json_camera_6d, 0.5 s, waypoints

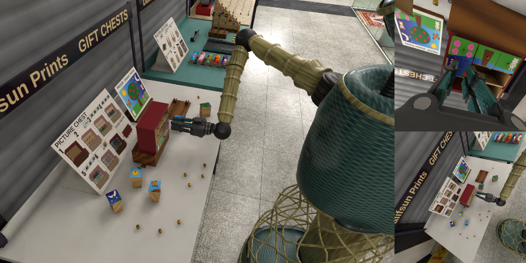R -107 -39 1292, -98 -15 12, -19 65 -74, 20. Base. Camera 987, 5 -75 -66
{"arm": {"position": [-0.107, -0.039, 1.292], "rotation": [-0.037, 0.747, 0.664, -0.187, 0.648, -0.738], "gripper": 0.020}, "base": [0.000, 0.000, 0.000]}

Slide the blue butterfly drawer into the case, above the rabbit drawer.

{"arm": {"position": [-0.102, 0.018, 1.236], "rotation": [0.091, 0.664, 0.742, 0.145, 0.728, -0.670], "gripper": 0.031}, "base": [0.000, 0.000, 0.000]}
